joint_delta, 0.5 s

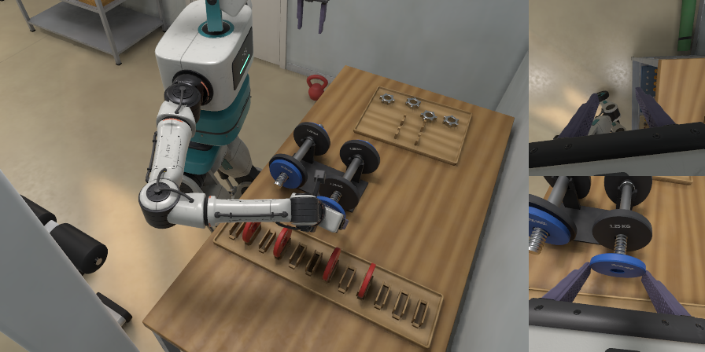R joints 79 80 -81 96 121 -70 -64, 461 -335 81, 17 58 -80, 96 -28 0, 103. L joints 103 103 -79 119 -80 112 -82, 270 480 158, 0 0 -100, 98 -17 0, 75. Torso joints 333. Base. Camera 470 -989 988, -17 63 -76, 97 25 -1

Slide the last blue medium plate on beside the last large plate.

R500491504512495509519490 L500501500500500499499500 B500500500
